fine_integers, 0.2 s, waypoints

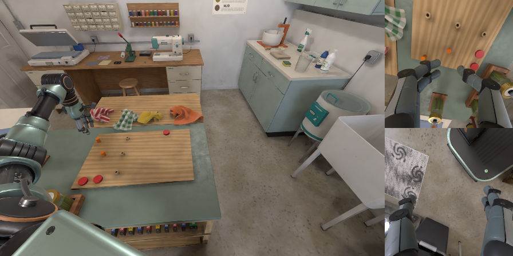R 52 -301 639, -18 -4 -98, 61 78 -14, 126, tips 0 -75 146, 12 74 147, -12 74 147. L 437 686 1086, 0 0 -100, -78 -63 0, 31, tips 0 24 145, 12 -23 146, -12 -23 147. Base. Camera 134 28 1588, 67 27 -69, 37 -93 0
5247,-30066,63891,-9824,-28140,1476,12610,0,-7493,14557,1151,7373,14670,-1151,7373,14670,43748,68616,108558,-28328,13544,66,3067,0,2428,14542,1152,-2347,14643,-1151,-2349,14682,0,0,0

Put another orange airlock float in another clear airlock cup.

5163,-30004,63940,-9827,-28171,1400,12610,0,-7487,14560,1151,7360,14675,-1152,7360,14675,43432,68850,108508,-28231,13648,-58,3025,0,2371,14534,1152,-2358,14637,-1152,-2359,14676,-127,83,15
